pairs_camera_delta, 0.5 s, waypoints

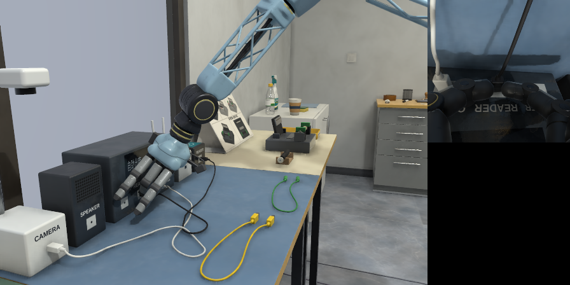R -177 133 991, -50 83 24, -25 12 -96, 9, tips 0 -19 159, 30 110 169, 0 13 161, -30 111 168. Camera 382, -1 -98 -21

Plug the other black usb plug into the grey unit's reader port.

position x=+3 y=+0 z=-3 rotation rx=+0.0 ry=-0.1 rz=+0.0 grip=-9 thumb thumb_x=+0 thumb_y=+14 thumb_z=-8 index index_x=+0 index_y=-6 index_z=+3 middle middle_x=+0 middle_y=-22 middle_z=-14 ring ring_x=+0 ring_y=+1 ring_z=-1
